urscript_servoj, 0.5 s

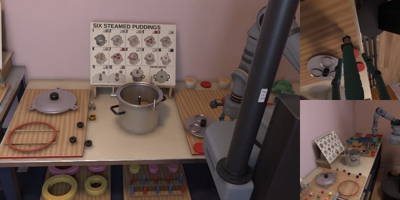R joints 73 -103 48 126 -3 6 93, 362 -4 50, 0 0 -100, -90 -44 0, 84. Torso joints 811. Base. Camera -600 474 864, 83 -12 -54, -10 -99 7
servoj([1.2815, -1.8002, 0.8410, 2.2029, -0.0457, 0.1122, 1.6211])
rq_move(87)
set_torso([0.811])
set_base([0.000, 0.000, 0.0000])

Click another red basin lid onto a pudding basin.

servoj([1.2826, -1.8038, 0.8834, 2.1863, -0.0399, 0.0819, 1.6329])
rq_move(97)
